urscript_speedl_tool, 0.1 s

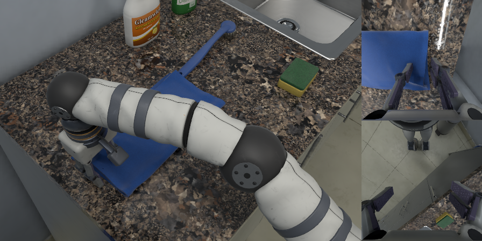R 486 490 366, 0 100 0, -100 0 -5, 120. L -120 643 385, 7 99 9, -62 12 -77, 42. Camera 1578, 4 79 62, 100 -5 0

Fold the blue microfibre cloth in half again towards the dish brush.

speedl(in_tool([0.000, 0.000, 0.000, 0.00, 0.00, 0.00]), a=5) # right
rq_move(0) # right
speedl(in_tool([0.001, 0.002, 0.026, 0.00, 0.00, 0.00]), a=5) # left
rq_move(165) # left
